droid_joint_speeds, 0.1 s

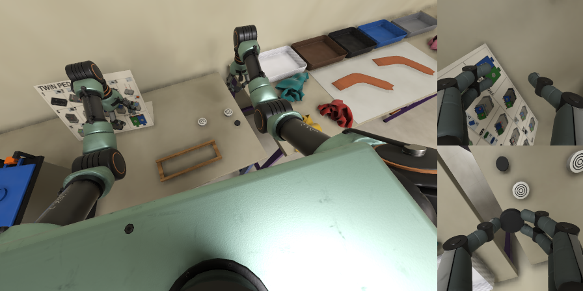R joints 48 3 59 2 -107 -77, 643 -265 196, 0 0 -100, 26 97 0, 25, tips 0 -21 145, 12 22 146, -12 21 146. L joints 43 6 65 5 -108 -37, 623 286 180, 0 -1 -100, -82 57 -1, 51, tips 0 35 146, 12 -34 147, -12 -33 147. Torso joints 771. Base. Camera 113 -14 749, 40 -12 -91, -27 -96 0

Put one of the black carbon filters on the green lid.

[-0.02, 0.00, 0.05, 0.00, -0.03, 0.00, 0.92, 0.000, 0.000, 0.000, 0.000, 0.000, 0.000, 0.000, 0.000, 0.000, -0.02, 0.01, 0.05, 0.01, -0.02, 0.00, 0.59, 0.000, 0.000, 0.000, 0.000, 0.000, 0.000, 0.000, 0.000, 0.000, 0.000, -0.049, -0.017, -0.51]
